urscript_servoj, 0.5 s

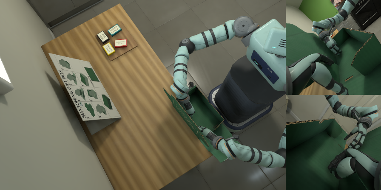R joints 81 38 -46 81 119 -89 -9, 570 -24 892, 0 1 -100, 4 100 1, 0, tips 9 38 101, 17 39 102, 4 43 103. L joints 69 52 -30 92 119 -83 -5, 579 119 932, 6 -19 -98, -28 94 -20, 76, tips 13 4 105, 17 -83 106, 4 -85 105. Torso joints 152. Base. Camera 869 200 2190, -10 -33 -94, -86 51 -9
servoj([1.4197, 0.6684, -0.8054, 1.4201, 2.0783, -1.5527, -0.1544]) # right
rq_move(255) # right
set_thumb([0.009, 0.038, 0.101]) # right
set_index([0.017, 0.039, 0.102]) # right
set_middle([0.004, 0.043, 0.103]) # right
servoj([1.1961, 0.9046, -0.5294, 1.6113, 2.0797, -1.4547, -0.0957]) # left
rq_move(16) # left
set_thumb([0.013, 0.004, 0.105]) # left
set_index([0.017, -0.083, 0.106]) # left
set_middle([0.004, -0.085, 0.105]) # left
set_torso([0.152])
set_base([0.000, 0.000, 0.0000])

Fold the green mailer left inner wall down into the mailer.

servoj([1.4046, 0.6637, -0.8107, 1.4217, 2.0675, -1.5460, -0.1603]) # right
set_thumb([0.013, 0.040, 0.100]) # right
set_index([0.017, 0.040, 0.102]) # right
set_middle([0.004, 0.044, 0.104]) # right
servoj([0.9041, 1.1621, -0.2620, 1.7290, 2.3180, -1.4230, -0.2649]) # left
rq_move(15) # left
set_thumb([0.013, 0.005, 0.105]) # left
set_index([0.018, -0.083, 0.106]) # left
set_middle([0.002, -0.084, 0.105]) # left
set_base([0.000, 0.000, 0.0001])
